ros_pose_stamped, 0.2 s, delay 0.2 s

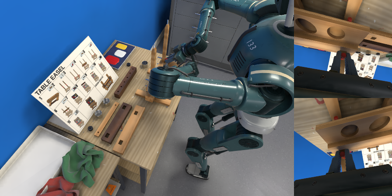R 442 -96 152, 68 1 -74, -1 100 0, 13. L 439 82 154, 70 2 -72, -1 100 1, 13. Base. Camera 248 690 921, 21 -53 -82, -92 -39 1
right_pose: {position: {x: 0.4422, y: -0.0962, z: 0.1518}, orientation: {x: -0.005, y: 0.932, z: 0.003, w: 0.363}}
right_gripper: {position: 0.0128}
left_pose: {position: {x: 0.4386, y: 0.0823, z: 0.1535}, orientation: {x: -0.005, y: 0.926, z: 0.006, w: 0.377}}
left_gripper: {position: 0.0128}
base: {forward: 0.0000, left: 0.0000, turn_left: 0.000}

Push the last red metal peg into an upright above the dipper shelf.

right_pose: {position: {x: 0.4417, y: -0.0964, z: 0.1513}, orientation: {x: -0.006, y: 0.931, z: 0.004, w: 0.364}}
right_gripper: {position: 0.0000}
left_pose: {position: {x: 0.4393, y: 0.0826, z: 0.1535}, orientation: {x: -0.005, y: 0.926, z: 0.006, w: 0.377}}
left_gripper: {position: 0.0000}
base: {forward: -0.0001, left: 0.0000, turn_left: 0.000}
